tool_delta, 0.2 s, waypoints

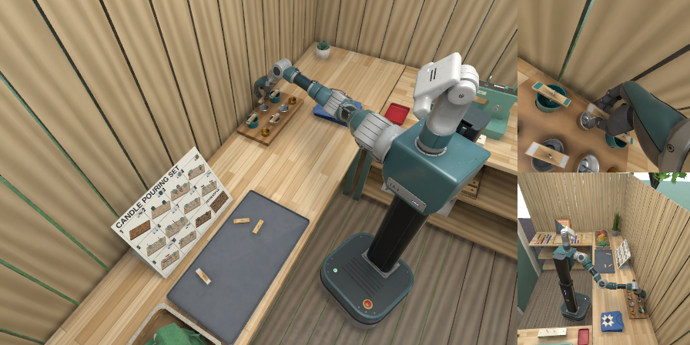R -47 1064 1293, 0 100 0, -84 0 54, 15, tips 15 32 124, 23 61 125, 7 62 125, -10 41 61, -22 40 55. Base. Camera 1187, -5 79 61, 100 6 0

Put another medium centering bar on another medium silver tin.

R500502515500500500486t500504499i500498500m500499500r500500500l500499500
